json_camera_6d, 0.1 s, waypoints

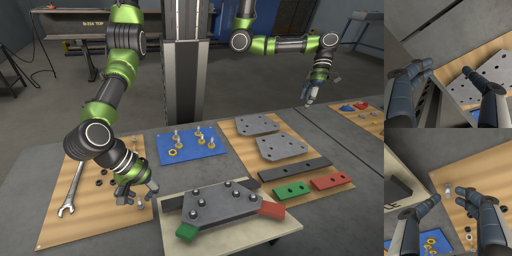R -152 199 521, -4 77 63, -100 -1 -5, 26, tips 0 -22 145, 12 22 146, -12 21 146. L 516 -123 820, -4 77 64, -32 59 -74, 55, tips 0 37 146, 12 -36 146, -12 -36 146. Base. Camera 537, 4 -77 -63
{"right": {"position": [-0.152, 0.199, 0.521], "rotation": [0.031, 0.636, -0.771, -0.999, -0.011, -0.049], "gripper": 0.026, "thumb": [0.000, -0.022, 0.145], "index": [0.012, 0.022, 0.146], "middle": [-0.012, 0.021, 0.146]}, "left": {"position": [0.516, -0.123, 0.820], "rotation": [0.946, 0.233, -0.227, -0.323, 0.594, -0.737], "gripper": 0.055, "thumb": [0.000, 0.037, 0.146], "index": [0.012, -0.036, 0.146], "middle": [-0.012, -0.036, 0.146]}, "base": [0.000, 0.000, 0.000]}

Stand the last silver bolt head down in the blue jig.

{"right": {"position": [-0.152, 0.199, 0.521], "rotation": [0.035, 0.633, -0.774, -0.999, -0.009, -0.053], "gripper": 0.019, "thumb": [0.000, -0.018, 0.145], "index": [0.012, 0.018, 0.146], "middle": [-0.012, 0.017, 0.146]}, "left": {"position": [0.516, -0.123, 0.820], "rotation": [0.942, 0.239, -0.234, -0.333, 0.590, -0.735], "gripper": 0.056, "thumb": [0.000, 0.036, 0.146], "index": [0.012, -0.036, 0.146], "middle": [-0.012, -0.036, 0.146]}, "base": [0.000, 0.000, 0.000]}
